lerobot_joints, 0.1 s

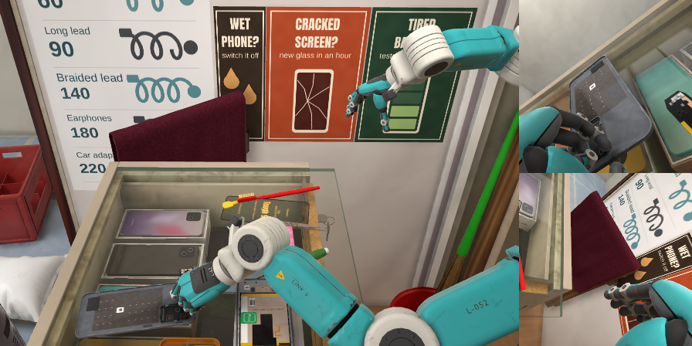R joints 114 14 -89 85 -106 85 -109, 409 15 1103, 0 0 -100, 100 0 0, 63, tips 10 -8 81, 14 69 82, 3 70 83, -8 70 80, -19 69 68. L joints 37 49 -6 79 22 -77 60, 414 407 957, 25 -8 -96, -46 -89 -5, 5, tips 11 -20 72, 11 -42 73, 4 -29 48, -7 -27 44, -15 -26 39. Torso joints 384. Camera 14 676 1519, 58 -58 -58, -71 -71 0
{"right_j1.pos": 114.1, "right_j2.pos": 14.0, "right_j3.pos": -89.3, "right_j4.pos": 84.8, "right_j5.pos": -106.2, "right_j6.pos": 85.2, "right_j7.pos": -108.7, "right_grip.pos": 100, "right_thumb_x.pos": 9.8, "right_thumb_y.pos": -7.6, "right_thumb_z.pos": 81.3, "right_index_x.pos": 13.9, "right_index_y.pos": 69.4, "right_index_z.pos": 82.1, "right_middle_x.pos": 2.6, "right_middle_y.pos": 69.8, "right_middle_z.pos": 82.7, "right_ring_x.pos": -8.3, "right_ring_y.pos": 70.1, "right_ring_z.pos": 80.3, "right_little_x.pos": -18.6, "right_little_y.pos": 68.6, "right_little_z.pos": 67.6, "left_j1.pos": 37.4, "left_j2.pos": 49.4, "left_j3.pos": -6.0, "left_j4.pos": 78.8, "left_j5.pos": 21.6, "left_j6.pos": -77.4, "left_j7.pos": 60.1, "left_grip.pos": 8, "left_thumb_x.pos": 11.1, "left_thumb_y.pos": -20.1, "left_thumb_z.pos": 72.3, "left_index_x.pos": 11.4, "left_index_y.pos": -41.6, "left_index_z.pos": 73.0, "left_middle_x.pos": 4.4, "left_middle_y.pos": -28.7, "left_middle_z.pos": 48.5, "left_ring_x.pos": -6.7, "left_ring_y.pos": -26.5, "left_ring_z.pos": 43.5, "left_little_x.pos": -14.5, "left_little_y.pos": -25.7, "left_little_z.pos": 39.2, "t1.pos": 383.9}

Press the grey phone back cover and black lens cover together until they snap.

{"right_j1.pos": 114.2, "right_j2.pos": 14.0, "right_j3.pos": -89.2, "right_j4.pos": 84.8, "right_j5.pos": -106.2, "right_j6.pos": 85.2, "right_j7.pos": -108.7, "right_grip.pos": 100, "right_thumb_x.pos": 9.8, "right_thumb_y.pos": -7.6, "right_thumb_z.pos": 81.3, "right_index_x.pos": 13.9, "right_index_y.pos": 69.4, "right_index_z.pos": 82.1, "right_middle_x.pos": 2.6, "right_middle_y.pos": 69.8, "right_middle_z.pos": 82.7, "right_ring_x.pos": -8.3, "right_ring_y.pos": 70.0, "right_ring_z.pos": 80.3, "right_little_x.pos": -18.6, "right_little_y.pos": 68.6, "right_little_z.pos": 67.6, "left_j1.pos": 36.9, "left_j2.pos": 49.5, "left_j3.pos": -6.0, "left_j4.pos": 78.7, "left_j5.pos": 21.5, "left_j6.pos": -76.8, "left_j7.pos": 60.4, "left_grip.pos": 8, "left_thumb_x.pos": 11.2, "left_thumb_y.pos": -19.9, "left_thumb_z.pos": 71.9, "left_index_x.pos": 12.1, "left_index_y.pos": -41.7, "left_index_z.pos": 72.9, "left_middle_x.pos": 4.4, "left_middle_y.pos": -28.7, "left_middle_z.pos": 48.6, "left_ring_x.pos": -6.7, "left_ring_y.pos": -26.9, "left_ring_z.pos": 43.1, "left_little_x.pos": -14.3, "left_little_y.pos": -26.2, "left_little_z.pos": 39.5, "t1.pos": 383.7}
